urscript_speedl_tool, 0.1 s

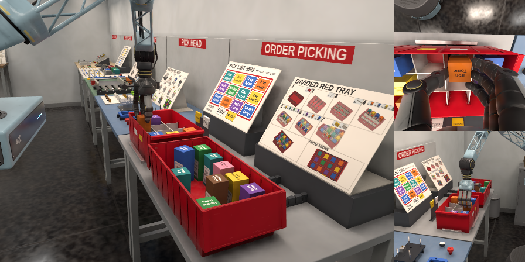R -225 348 1261, -2 100 3, -39 -4 92, 45, tips 0 -34 176, 30 33 178, 0 34 178, -30 27 176. Base. Camera 508, 1 31 95, 100 -2 0

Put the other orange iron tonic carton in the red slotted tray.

speedl(in_tool([0.006, 0.004, 0.012, 0.00, 0.00, 0.00]), a=5)
rq_move(206)
set_thumb([0.000, 0.000, 0.000])
set_index([0.000, 0.000, 0.000])
set_middle([0.000, 0.000, 0.000])
set_ring([0.000, 0.000, 0.000])
set_base([0.000, 0.000, 0.00])
